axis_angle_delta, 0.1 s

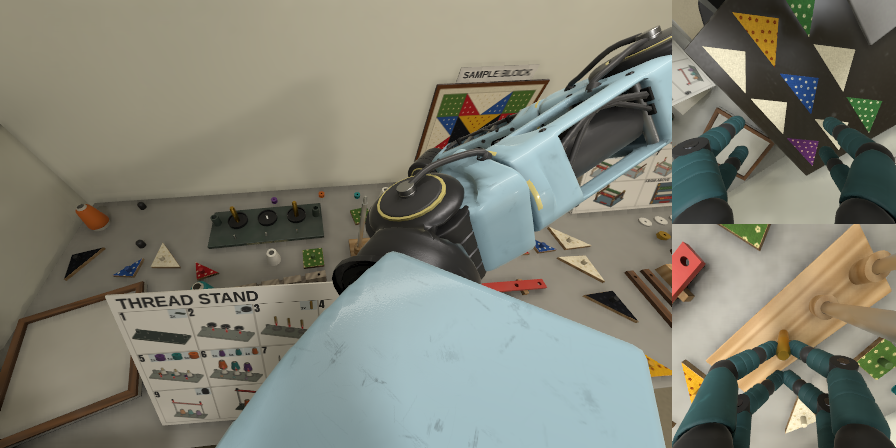R 97 -521 63, 0 0 -100, 99 -14 0, 7, tips 18 -12 130, 19 11 131, -19 4 130, -19 -6 130. L 434 315 313, 0 0 -100, 13 99 0, 80, tips 18 48 131, 19 -48 131, -19 -49 131, -19 48 131. Base. Head -64 52. Camera 85 -68 634, 27 -55 -79, -90 -44 0

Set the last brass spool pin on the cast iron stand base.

right position: -0.1 0.0 0.7; gripper: 0.0; thumb: 0.0 1.8 -0.8; index: 0.0 -2.7 -1.5; middle: 0.0 -2.5 -1.6; ring: 0.0 2.4 -1.6
left position: 0.0 0.0 0.0; gripper: 8.1; thumb: 0.0 0.0 0.0; index: 0.0 0.0 0.0; middle: 0.0 0.0 0.0; ring: 0.0 0.0 0.0
base: 0.0 0.0 0.0
